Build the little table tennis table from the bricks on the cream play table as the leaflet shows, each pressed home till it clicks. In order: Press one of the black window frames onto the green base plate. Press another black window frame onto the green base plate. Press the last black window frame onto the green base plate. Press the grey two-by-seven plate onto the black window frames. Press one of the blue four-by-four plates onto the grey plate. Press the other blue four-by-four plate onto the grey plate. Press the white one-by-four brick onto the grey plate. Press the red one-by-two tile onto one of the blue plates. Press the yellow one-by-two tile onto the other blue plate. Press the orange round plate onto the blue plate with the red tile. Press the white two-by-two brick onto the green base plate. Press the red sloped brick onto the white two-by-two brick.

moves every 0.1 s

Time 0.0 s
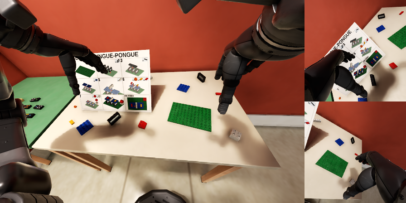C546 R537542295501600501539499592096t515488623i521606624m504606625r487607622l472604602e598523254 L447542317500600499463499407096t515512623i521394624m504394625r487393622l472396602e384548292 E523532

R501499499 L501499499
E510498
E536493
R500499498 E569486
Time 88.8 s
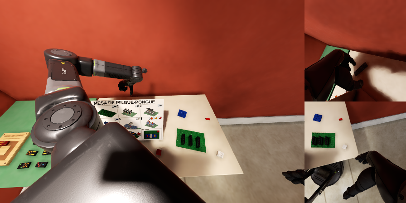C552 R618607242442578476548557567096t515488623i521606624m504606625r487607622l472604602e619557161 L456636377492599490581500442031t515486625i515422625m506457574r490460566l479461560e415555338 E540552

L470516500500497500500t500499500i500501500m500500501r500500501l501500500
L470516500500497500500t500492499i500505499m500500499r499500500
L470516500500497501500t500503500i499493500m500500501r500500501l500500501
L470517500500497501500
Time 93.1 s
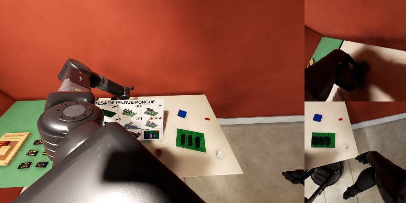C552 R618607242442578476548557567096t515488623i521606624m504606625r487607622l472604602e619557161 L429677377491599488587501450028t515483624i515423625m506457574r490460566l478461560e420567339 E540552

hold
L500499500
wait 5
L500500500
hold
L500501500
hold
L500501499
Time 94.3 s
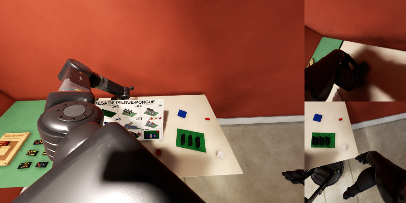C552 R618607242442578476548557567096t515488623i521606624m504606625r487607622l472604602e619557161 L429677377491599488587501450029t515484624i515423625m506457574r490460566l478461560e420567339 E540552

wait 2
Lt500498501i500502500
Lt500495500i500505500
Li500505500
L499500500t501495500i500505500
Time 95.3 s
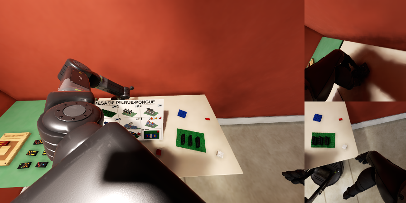C552 R618607242442578476548557567096t515488623i521606624m504606625r487607622l472604602e619557161 L429677377491599488587501450018t515478625i515433626m506457574r490460566l478461560e419567339 E540552

Lt500495500i500506500
Lt500499500i500502500
Lt501491498i501508498m500500499r500500499l500500499
Lm500500498r500500498l500500498
Lt501490498i501509498m500500497r500500497
Ll501499498
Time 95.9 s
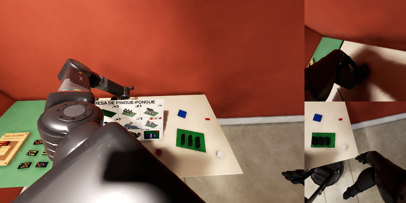C552 R618607242442578476548557567096t515488623i521606624m504606625r487607622l472604602e619557161 L429677377491599488587502450013t514475624i515437626m506457572r490460563l478461558e419567339 E540552

Lm500500498
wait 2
R500498500 L500500500
hold
L500500500
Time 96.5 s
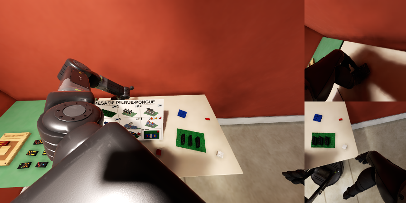C552 R618607242442578476548557567096t515488623i521606624m504606625r487607622l472604602e619557161 L429677377491599488587502450013t514475624i515437626m506457570r490460563l479460557e419567339 E540552

hold
Lt501495499i501504499
Lt500499500i500501500
Lt500501500i500499500
Lt500502500i500498500
Lt500502500i500498500
Lt500503500i499497500
Lt500507500i499490500m500500501r500500501l500500501
Lt501512500i500484499m500500502r500500502
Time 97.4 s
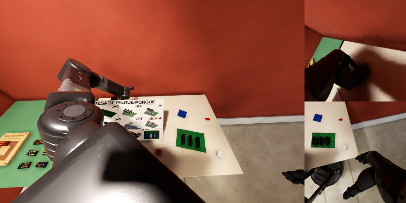C552 R618607242442578476548557567096t515488623i521606624m504606625r487607622l472604602e619557161 L429677377491599488587502450022t514481624i515430626m507457571r490460563l479460557e420567339 E540552

Lt501509500i500489500m500500502l500500502
Lt501502500i500496500m500500503r500500502
Lt500497500
Ll500501501
hold
L500497500
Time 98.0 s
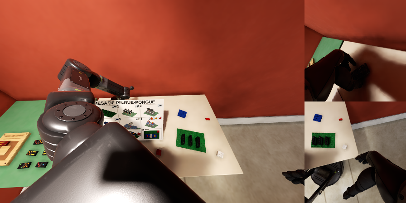C552 R618607242442578476548557567096t515488623i521606624m504606625r487607622l472604602e619557161 L429677377491599488587502450029t515484624i515422626m507457574r490460566l479461559e420567339 E540552

L500496499
L500495499
L500495500
hold
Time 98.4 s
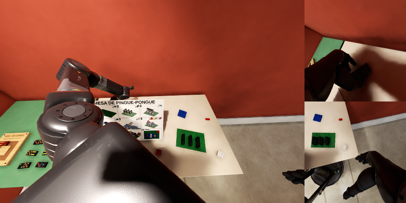C552 R618607242442578476548557567096t515488623i521606624m504606625r487607622l472604602e619557161 L429676377491599488587502450029t515484624i515422626m507457574r490460566l479461560e419566338 E540552

L500498500
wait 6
L501500500
hold
hold
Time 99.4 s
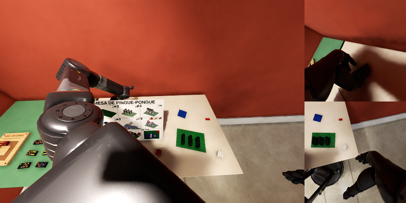C552 R618607242442578476548557567096t515488623i521606624m504606625r487607622l472604602e619557161 L429675377491599488587502450029t515484624i515422626m507457574r490460566l479461560e419566338 E540552

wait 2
Lt500504501i500495501
Lt500514501i500485501
Lt500522500i500477499
Lt501522498i501480498
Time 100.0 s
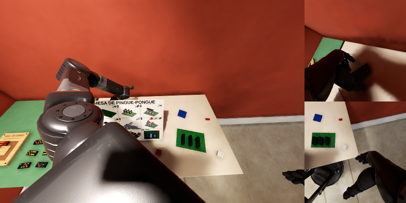C552 R618607242442578476548557567096t515488623i521606624m504606625r487607622l472604602e619557161 L429675377491599488587502450050t515497626i515407627m507457574r490460566l479461560e419566338 E540552

Lt500515497i500487497
hold
Li500498499
hold
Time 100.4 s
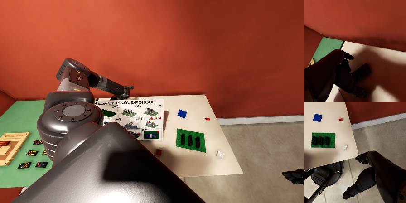C552 R618607242442578476548557567096t515488623i521606624m504606625r487607622l472604602e619557161 L429675377491599488587502450071t515512623i515395624m507457574r490460566l479461560e419566338 E540552

hold
Lt500490502i500503501
Lt500485502i500507501
Lt501484497i500511500
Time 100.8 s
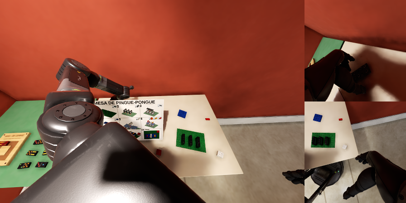C552 R618607242442578476548557567096t515488623i521606624m504606625r487607622l472604602e619557161 L429675377491599488587502450055t515500624i515404627m507457574r490460566l479461560e419566338 E540552

Lt500488491
Lt501488484i500504497
Lt501490486i500506490
Lt500494492i500511483
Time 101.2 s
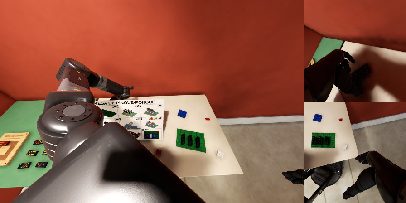C552 R618607242442578476548557567096t515488623i521606624m504606625r487607622l472604602e619557161 L429675377491599488587502450033t516485608i515416620m507457574r490460566l479461560e419566338 E540552

Lt500496497i501510485
Li500500501
Li500498500
Lt500499499i500499499
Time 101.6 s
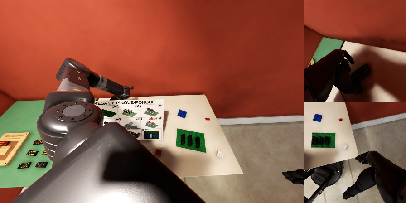C552 R618607242442578476548557567096t515488623i521606624m504606625r487607622l472604602e619557161 L429675377491599488587502450029t516482607i516420612m507457574r490460566l479461560e419566338 E540552

Lt500494498i501507495m500500498r500500499l500500499
Lt500490497i501511496m500500497r500500497l501500497
Lt501488497i502513496m500500497
Lt500504501i500499499m500500499r499500500l501500500
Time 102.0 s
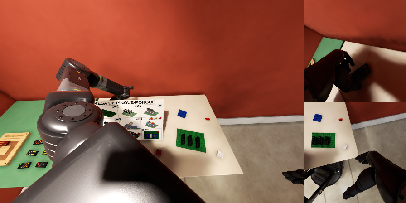C552 R618607242442578476548557567096t515488623i521606624m504606625r487607622l472604602e619557161 L429675377491599488587502450014t516473604i517431607m507457571r491460563l479461557e419566338 E540552

Lt500509502i499494500m500500503r500500502l500500502
Li499493501r500500502
Lr500500502
Ll500500501
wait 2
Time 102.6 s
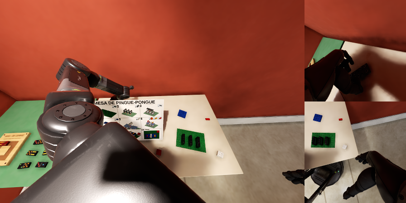C552 R618607242442578476548557567096t515488623i521606624m504606625r487607622l472604602e619557161 L429675377491599488587502450026t517482606i516425608m507457574r490460566l479461560e419566338 E540552

hold
L500500499500501500500
L500501498501502500500
L500502497501503500500
L500503497501504499500
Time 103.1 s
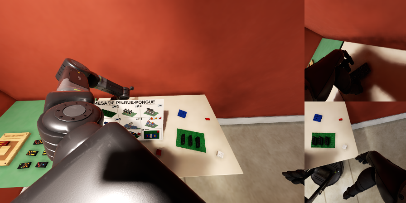C552 R618607242442578476548557567096t515488623i521606624m504606625r487607622l472604602e619557161 L429676376491599489586502448026t517482606i516425608m507457574r490460566l479461560e418566338 E540552

L500504497500504499500
L500504497500503499500
L501504498
L501505499
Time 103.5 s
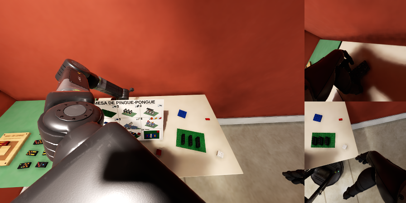C552 R618607242442578476548557567096t515488623i521606624m504606625r487607622l472604602e619557161 L429678375492599489583501445026t516482606i516425608m507457574r490460566l479461560e418567338 E540552

L500505500
L500505500
L500504500
L500505500
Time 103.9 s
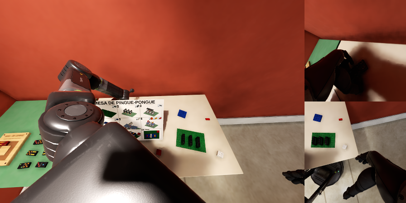C552 R618607242442578476548557567096t515488623i521606624m504606625r487607622l472604602e619557161 L429681375492599489583501445026t516482606i516425608m507457574r490460566l479461560e419568338 E540552

L500505499
L500504499
L500503499500501500500
hold
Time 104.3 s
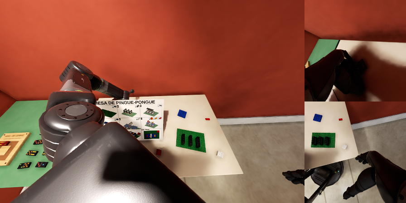C552 R618607242442578476548557567096t515488623i521606624m504606625r487607622l472604602e619557161 L429682375491599490583501444026t517482606i516425607m507457574r490460566l479461560e420569339 E540552

L500499500500500500500
L501498500t501500500i500499501
Lt500500501
hold
Lt499500500
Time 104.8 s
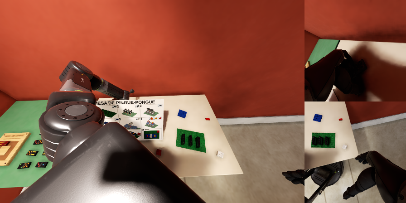C552 R618607242442578476548557567096t515488623i521606624m504606625r487607622l472604602e619557161 L429682375491599490583501445026t517482607i516425608m507457574r490460566l479461560e420569338 E540552

hold
hold
hold
L500500500
hold
L500501499
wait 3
Lt501495500i501505500
hold
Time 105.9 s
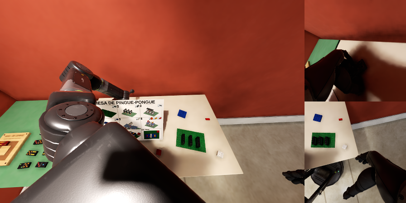C552 R618607242442578476548557567096t515488623i521606624m504606625r487607622l472604602e619557161 L429682375491599490583502445023t517479606i517427607m507457574r490460566l479461560e420569339 E540552

Li500505500
Li500505500
hold
Lt500499500i500504501
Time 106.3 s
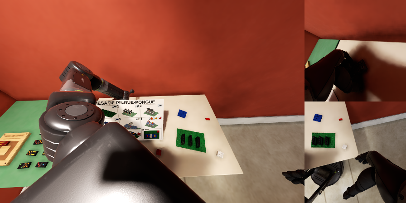C552 R618607242442578476548557567096t515488623i521606624m504606625r487607622l472604602e619557161 L429682375491599490583501445017t517476606i517432607m507457574r490460566l479461560e420569339 E540552

Lt500497500i500502501
Lt500499500i500501500
Lt500495498i501505498m500500497r500500498l500500498
L500501500t501492497i502509496r500500497l501500497
Lt501491497i502510496m500500497r500500497
Lt501489497i502511496m500500497r500500497l501499497
Lm500500497r500500497
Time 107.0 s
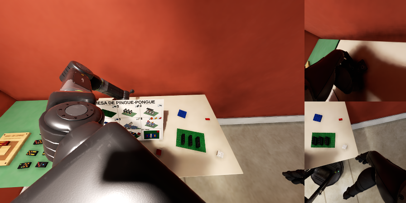C552 R618607242442578476548557567096t515488623i521606624m504606625r487607622l472604602e619557161 L429682375492599490583501445015t517475606i518433607m507457571r490460563l479461557e420569339 E540552

Lm500500497r500500497l500500498
Lm500500497r500500497l500500498
R500498500 L500500500
L500499500m500500497r500499497l500499498
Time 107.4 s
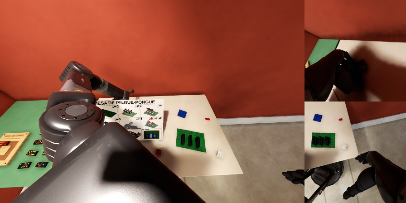C552 R618607242442578476548557567096t515488623i521606624m504606625r487607622l472604602e619557161 L429682375492599490583501445015t517475607i518433607m507456567r490460559l479460554e420569339 E540552

L500498500
L500496501
L500493501m500499498r499499499l500499499
L501491501
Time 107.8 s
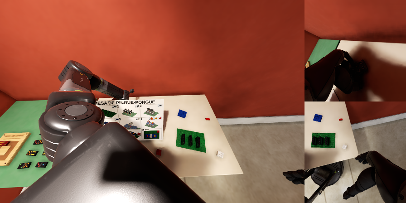C552 R618607242442578476548557567096t515488623i521606624m504606625r487607622l472604602e619557160 L429681375492599489583501445015t517475607i518433608m507456564r490459557l479459552e419568338 E540552

L500490501
L499490501r500498499l500499499
L499490501
L500491501
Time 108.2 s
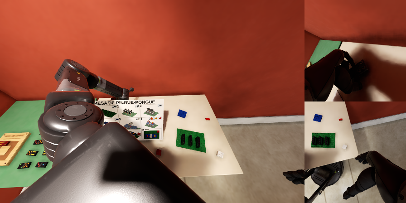C552 R618607242442578476548557567096t515488623i521606624m504606625r487607622l472604602e619557160 L429677376492599490583501445016t517475607i518433608m507455563r490458556l478458551e417566337 E540552

L500491501
L501491501
L501491501
L500492501
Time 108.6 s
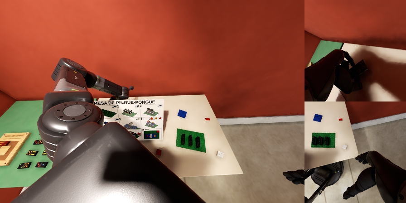C552 R618607242442578476548557567096t515488623i521606624m504606625r487607622l472604602e619557160 L429674376492599490583501445016t517475607i518433608m507455563r490457556l478458551e416565337 E540552

L500492501
L500493501
L500495501
L500497500
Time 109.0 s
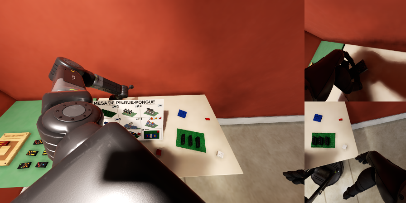C552 R618607242442578476548557567096t515488623i521606624m504606625r487607622l472604602e619557161 L429671377491599489583501445016t517475607i518433608m507455563r490457556l478458551e415563336 E540552

hold
hold
hold
L500493500
L500486500
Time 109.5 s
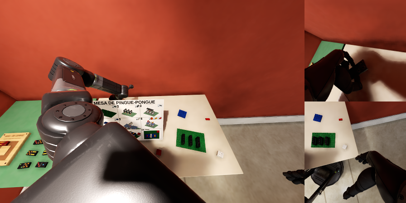C552 R618607242442578476548557567096t515488623i521606624m504606625r487607622l472604602e619557160 L429670377492599489583501445016t517475607i518433608m507455563r490457556l478458551e414563336 E540552

L500479499
L501474498
L504470499
L507470500
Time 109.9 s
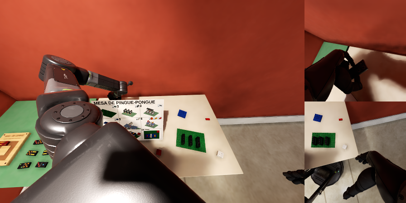C552 R618607242442578476548557567096t515488623i521606624m504606625r487607622l472604602e619557161 L429661376492599490583501445016t517475607i518433608m507455563r490457556l478458551e409559333 E540552

L513473500500501500500
L520477499500502500500
L527482499499503500500
L531486500
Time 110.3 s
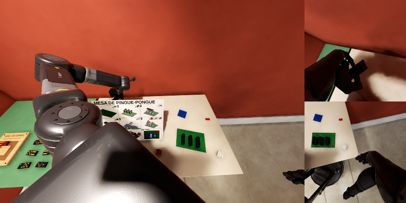C552 R618607242442578476548557567096t515488623i521606624m504606625r487607622l472604602e619557161 L435652376491599490582501443016t517475607i518433608m507455563r490457556l478458551e408557332 E540552

L534489501500502499500
L535490501500503499500
L535490500e519500514
L536488500500503500500e522500515
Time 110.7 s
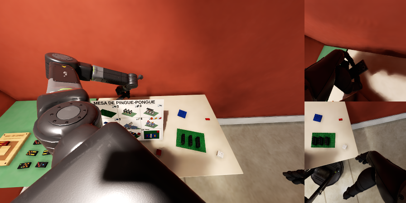C552 R618607242442578476548557567096t515488623i521606624m504606625r487607622l472604602e619557160 L450647376492599490580500440016t517475607i518433608m507455563r490457556l478458551e414558337 E540552

L536488501500503500500t501491496i501509497
L536489501499503500500t501494497i501506498m500499499
L535489501499502500500t500496497i500505498
L535488500500502500500t500496498
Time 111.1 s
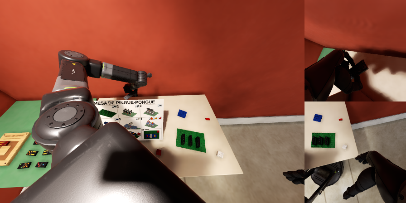C552 R618607242442578476548557567096t515488623i521606624m504606625r487607622l472604602e619557161 L463643377491599489578500437016t518475607i518433608m507455562r490457556l478458551e423559342 E540552

L535488499500502499500
L535489499500503499500
L535490500500503500500
L536492500500503500500
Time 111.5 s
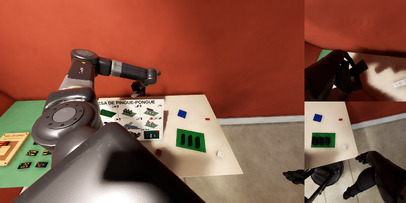C552 R618607242442578476548557567096t515488623i521606624m504606625r487607622l472604602e619557160 L477639377492599490576500434016t518475607i517432608m507454562r490457556l478458551e432560346 E540552

L536494499500504500500
L535496498500505500500
L535497497500505500500e529501507
L534497497500505500500e528499506
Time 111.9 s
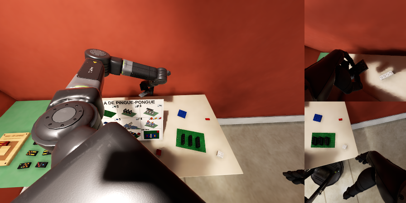C552 R618607242442578476548557567096t515488623i521606624m504606625r487607622l472604602e619557160 L491637376491599490572500430016t518475607i517432608m507454562r490457556l478458551e444561349 E540552

L535497496500505499500e530500505
L535497496500505499500
R499499500 L536497497500505500500
L536498497500505500500
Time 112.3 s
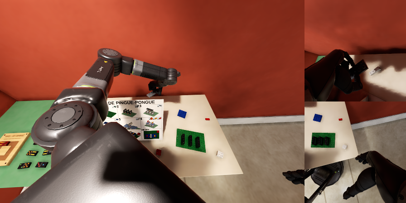C552 R618607242442578476548557567096t515488623i521606624m504606625r487607622l472604602e619557160 L508636375490599491566499425016t518475607i517432608m507454562r490457556l478458551e456561351 E540552

L536498497500505500500
L536497496501505499500
L535498494501505499500
L533499490500506500500e530500497
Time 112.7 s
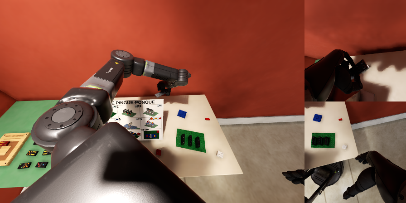C552 R618607242442578476548557567096t515488623i521606624m504606625r487607622l472604602e619557160 L522636373490599492561500421016t518475607i517432608m507454562r490457556l478458551e468563350 E540552

L531499486500507500500e528499496
L530499483500509499500e525501496
L528501480500509499500e522503495
L527503478500509500500e524504494
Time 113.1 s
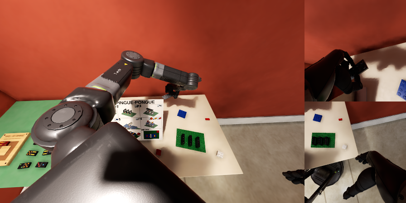C552 R618607242442578476548557567096t515488623i521606624m504606625r487607622l472604602e618557161 L535636367489599493551499414016t518475607i517432608m507454562r490457556l478458551e478563349 E540552

L527503477500510500500e523503493
L526503477500510500500e522503493
L524502475500510499500
L520503474500509499500
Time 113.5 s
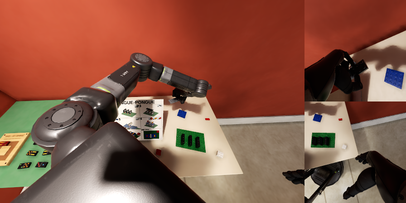C552 R618607242442578476548557567096t515488623i521606624m504606625r487607622l472604602e618557161 L546637358488599494539500408016t518475607i517432608m507454562r490457556l478458551e487565346 E540552

L517505471500509499500
L514507469500509500500
L512509467500510500500t499497498i501506497
L510509467500510500500e516505492
